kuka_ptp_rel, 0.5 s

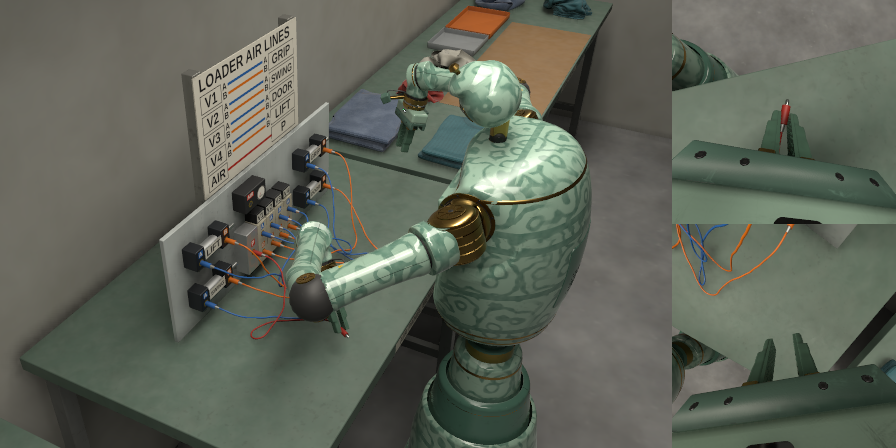R joints 65 75 -47 123 128 -114 37, 402 -334 223, 15 14 -98, 71 -71 0, 26. L joints 77 51 -95 116 140 -132 -93, 294 277 68, -49 27 -83, 49 87 0, 11. Torso joints 356. Base. Camera -256 1420 1234, 36 -74 -57, -89 -45 1

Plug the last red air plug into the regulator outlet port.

L: PTP_REL {A1 14.34, A2 8.77, A3 2.23, A4 5.18, A5 11.17, A6 6.37, A7 13.30}
L: GRIP(6.6)
